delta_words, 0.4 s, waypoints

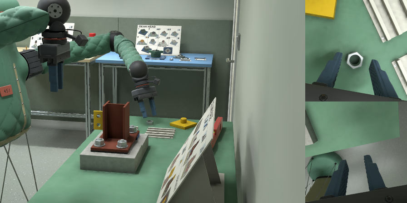R -263 267 1222, 0 100 0, -15 0 -99, 28. L -5 553 1959, 26 93 -27, -73 0 -68, 47. Camera 602, 0 24 97, 100 -2 0

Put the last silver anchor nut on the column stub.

L left 1 down 30 near 1 tipaway 0 close 6
